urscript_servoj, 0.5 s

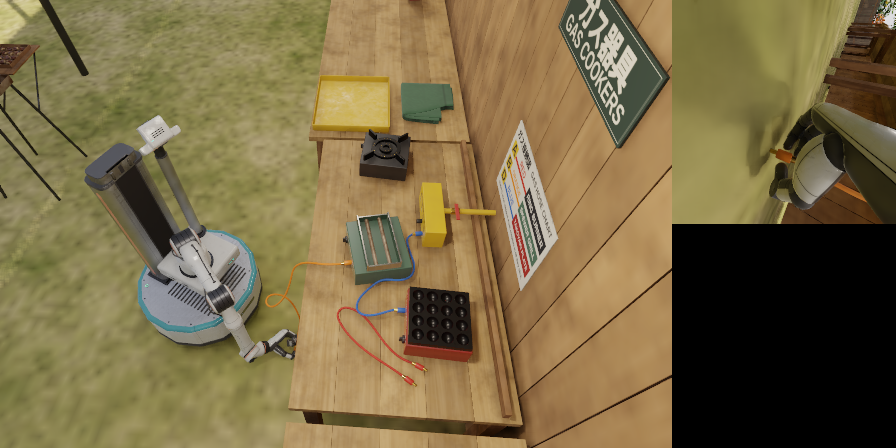R joints 25 85 86 73 68 94, 631 -24 25, 83 21 -52, -34 93 -16, 14, tips 24 41 155, 24 92 157, 9 62 105, -14 57 94, -30 56 85. Torso joints 23. Base. Camera 1243 -627 2212, -30 52 -80, 88 48 -2
servoj([0.4394, 1.4874, 1.5018, 1.2747, 1.1950, 1.6346])
rq_move(228)
set_thumb([0.024, 0.041, 0.155])
set_index([0.024, 0.092, 0.157])
set_middle([0.009, 0.062, 0.105])
set_ring([-0.014, 0.057, 0.094])
set_little([-0.030, 0.056, 0.085])
set_torso([0.023])
set_base([0.000, 0.000, 0.0000])

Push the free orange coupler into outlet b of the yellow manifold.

servoj([0.4399, 1.4875, 1.5023, 1.2751, 1.1958, 1.6328])
rq_move(248)
set_thumb([0.024, 0.047, 0.155])
set_index([0.026, 0.081, 0.157])
